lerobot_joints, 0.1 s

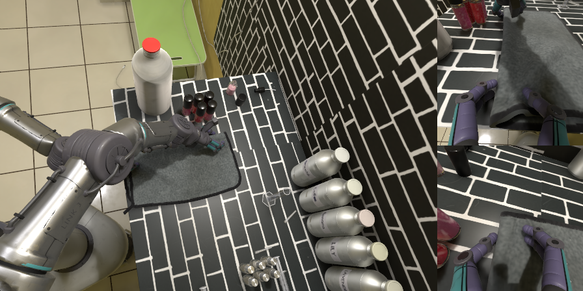R joints 87 -12 -30 53 134 14 -3, 508 -279 814, 53 -49 -69, -49 -84 22, 31, tips 0 -21 95, 8 21 97, -8 22 97. L joints 55 5 83 89 7 49 -26, 339 -127 814, 57 -55 -61, -71 -70 -4, 32, tips 0 21 95, 8 -21 97, -8 -24 96. Torso joints 330. Camera 192 -315 1545, 38 3 -92, 51 -84 19
{"right_j1.pos": 87.4, "right_j2.pos": -11.6, "right_j3.pos": -30.2, "right_j4.pos": 52.5, "right_j5.pos": 134.2, "right_j6.pos": 14.1, "right_j7.pos": -2.6, "right_grip.pos": 38, "right_thumb_x.pos": 0.0, "right_thumb_y.pos": -21.0, "right_thumb_z.pos": 95.3, "right_index_x.pos": 7.6, "right_index_y.pos": 20.7, "right_index_z.pos": 96.7, "right_middle_x.pos": -7.6, "right_middle_y.pos": 22.3, "right_middle_z.pos": 96.5, "left_j1.pos": 54.6, "left_j2.pos": 5.4, "left_j3.pos": 83.1, "left_j4.pos": 88.8, "left_j5.pos": 6.8, "left_j6.pos": 49.1, "left_j7.pos": -26.2, "left_grip.pos": 39, "left_thumb_x.pos": 0.0, "left_thumb_y.pos": 21.0, "left_thumb_z.pos": 95.5, "left_index_x.pos": 7.6, "left_index_y.pos": -20.9, "left_index_z.pos": 96.5, "left_middle_x.pos": -7.6, "left_middle_y.pos": -24.2, "left_middle_z.pos": 96.3, "t1.pos": 329.9}

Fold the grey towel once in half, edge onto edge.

{"right_j1.pos": 87.2, "right_j2.pos": -10.9, "right_j3.pos": -29.1, "right_j4.pos": 52.1, "right_j5.pos": 132.6, "right_j6.pos": 14.7, "right_j7.pos": -5.8, "right_grip.pos": 0, "right_thumb_x.pos": 0.0, "right_thumb_y.pos": 9.0, "right_thumb_z.pos": 79.3, "right_index_x.pos": 7.6, "right_index_y.pos": -4.3, "right_index_z.pos": 86.7, "right_middle_x.pos": -7.6, "right_middle_y.pos": -3.7, "right_middle_z.pos": 87.5, "left_j1.pos": 54.9, "left_j2.pos": 5.3, "left_j3.pos": 82.6, "left_j4.pos": 88.2, "left_j5.pos": 7.4, "left_j6.pos": 48.7, "left_j7.pos": -26.8, "left_grip.pos": 0, "left_thumb_x.pos": 0.0, "left_thumb_y.pos": -10.0, "left_thumb_z.pos": 78.5, "left_index_x.pos": 7.6, "left_index_y.pos": 4.1, "left_index_z.pos": 86.5, "left_middle_x.pos": -7.6, "left_middle_y.pos": 3.8, "left_middle_z.pos": 86.3, "t1.pos": 329.5}
